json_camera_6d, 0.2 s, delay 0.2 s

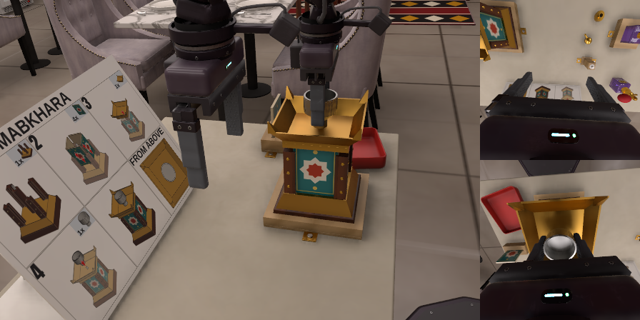R 133 -83 760, 9 84 53, -27 53 -80, 53. L -26 -13 547, 8 85 53, -32 52 -79, 110. Camera 1296, -8 -85 -53
{"right": {"position": [0.133, -0.083, 0.760], "rotation": [0.959, 0.071, -0.273, -0.268, 0.531, -0.804], "gripper": 0.053}, "left": {"position": [-0.026, -0.013, 0.547], "rotation": [0.943, 0.108, -0.315, -0.324, 0.522, -0.789], "gripper": 0.110}}

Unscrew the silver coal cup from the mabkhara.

{"right": {"position": [0.133, -0.084, 0.760], "rotation": [0.959, 0.070, -0.274, -0.269, 0.532, -0.803], "gripper": 0.068}, "left": {"position": [-0.026, -0.013, 0.547], "rotation": [0.943, 0.109, -0.315, -0.324, 0.521, -0.790], "gripper": 0.110}}
